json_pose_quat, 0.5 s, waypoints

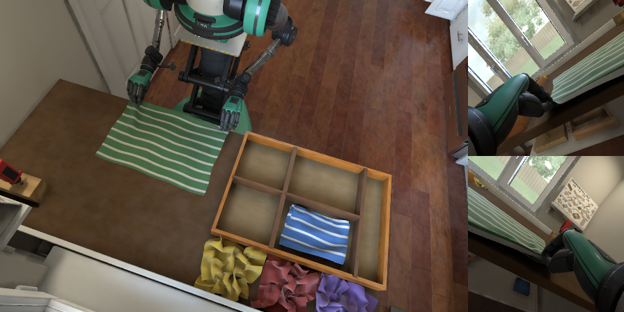R 397 -199 764, 64 0 -77, 77 0 64, 0, tips 14 48 121, 18 58 126, 4 52 124, -12 49 122, -28 51 110. L 396 182 763, 64 0 -77, -77 0 -64, 0, tips 15 -39 125, 21 -52 126, 5 -50 126, -12 -47 122, -27 -49 109. Base. Camera 1046 360 1764, -47 -8 -88, -30 95 7
{"right": {"position": [0.397, -0.199, 0.764], "rotation": [0.242, 0.664, 0.665, 0.242], "gripper": 0.000, "thumb": [0.014, 0.048, 0.121], "index": [0.018, 0.058, 0.126], "middle": [0.004, 0.052, 0.124], "ring": [-0.012, 0.049, 0.122], "little": [-0.028, 0.051, 0.110]}, "left": {"position": [0.396, 0.182, 0.763], "rotation": [0.241, -0.665, 0.664, -0.242], "gripper": 0.000, "thumb": [0.015, -0.039, 0.125], "index": [0.021, -0.052, 0.126], "middle": [0.005, -0.050, 0.126], "ring": [-0.012, -0.047, 0.122], "little": [-0.027, -0.049, 0.109]}, "base": [0.000, 0.000, 0.000]}

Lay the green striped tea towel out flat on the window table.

{"right": {"position": [0.373, -0.200, 0.750], "rotation": [0.243, 0.666, 0.661, 0.244], "thumb": [0.018, 0.068, 0.111], "index": [0.020, 0.038, 0.118], "middle": [0.004, 0.046, 0.121]}, "left": {"position": [0.371, 0.183, 0.749], "rotation": [0.236, -0.667, 0.665, -0.240], "thumb": [0.019, -0.073, 0.108], "index": [0.019, -0.032, 0.117], "middle": [0.005, -0.039, 0.120], "ring": [-0.012, -0.048, 0.122]}}
